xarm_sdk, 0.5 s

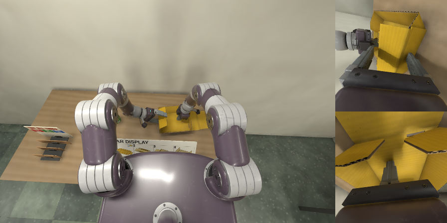R 478 -68 18, -2 25 -97, -99 -12 -1, 0. L 441 58 88, 10 -80 -59, -7 59 -81, 91. Base. Camera 6 2 916, 51 1 -86, 3 -100 0
right.set_servo_cartesian([477.7, -67.6, 17.7, -179.5, 14.5, -83.0])
right.set_gripper_position(0)
left.set_servo_cartesian([440.8, 58.3, 88.1, -126.2, -0.1, -173.1])
left.set_gripper_position(821)
base.move(0.0, 0.0, 0.0)

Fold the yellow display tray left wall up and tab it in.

right.set_servo_cartesian([477.3, -66.2, 9.0, -179.5, 14.9, -83.0])
left.set_servo_cartesian([441.1, 59.8, 78.2, -134.6, -0.3, -173.0])
left.set_gripper_position(757)
base.move(-0.2, 0.0, 0.0)
